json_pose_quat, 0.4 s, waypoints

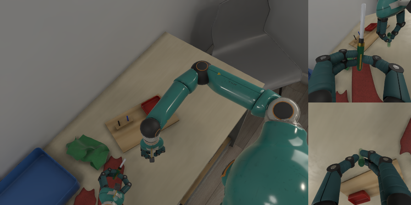R 469 -1 821, 0 0 -100, 84 54 0, 3, tips 0 -10 146, 12 9 147, -12 11 147. L 539 153 891, 41 -85 -34, -88 -27 -40, 7, tips 0 13 128, 12 -11 130, -12 -11 130. Base. Camera 182 417 2010, 29 -46 -84, -88 -48 -4
{"right": {"position": [0.469, -0.001, 0.821], "rotation": [0.001, 0.480, 0.877, -0.002], "gripper": 0.003, "thumb": [0.000, -0.010, 0.146], "index": [0.012, 0.009, 0.147], "middle": [-0.012, 0.011, 0.147]}, "left": {"position": [0.539, 0.153, 0.891], "rotation": [0.193, 0.582, -0.574, 0.542], "gripper": 0.007, "thumb": [0.000, 0.013, 0.128], "index": [0.012, -0.011, 0.130], "middle": [-0.012, -0.011, 0.130]}, "base": [0.000, 0.000, 0.000]}

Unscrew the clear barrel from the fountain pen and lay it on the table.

{"right": {"position": [0.470, -0.001, 0.819], "rotation": [0.002, 0.480, 0.877, -0.001], "gripper": 0.000, "thumb": [0.000, -0.004, 0.144], "index": [0.012, 0.004, 0.144], "middle": [-0.012, 0.006, 0.145]}, "left": {"gripper": 0.000, "thumb": [0.000, 0.001, 0.120], "index": [0.012, -0.001, 0.124], "middle": [-0.012, -0.002, 0.126]}}
